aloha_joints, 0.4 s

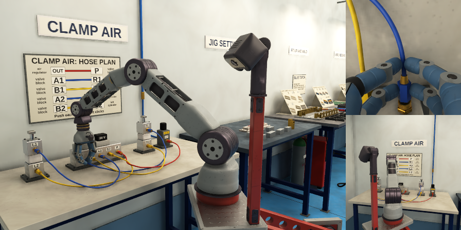R joints 31 46 77 1 60 -71, 856 -338 53, -3 3 -100, 78 63 0, 2, tips 19 -9 147, 18 9 147, -18 14 146, -18 -12 146. Torso joints 386. Base. Camera 525 997 474, -7 -99 -15, -100 7 -1
[0.546, 0.797, 1.346, 0.019, 1.039, -1.233, 0.01, 0.019, -0.009, 0.147, 0.018, 0.009, 0.147, -0.018, 0.014, 0.146, -0.018, -0.012, 0.146, 0.386, 0.000, 0.000, 0.000]

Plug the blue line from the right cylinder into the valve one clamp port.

[0.551, 0.817, 1.305, 0.017, 1.050, -1.235, 0.00, 0.018, 0.027, 0.122, 0.018, -0.040, 0.108, -0.018, -0.032, 0.112, -0.018, 0.033, 0.112, 0.386, 0.000, 0.000, -0.001]
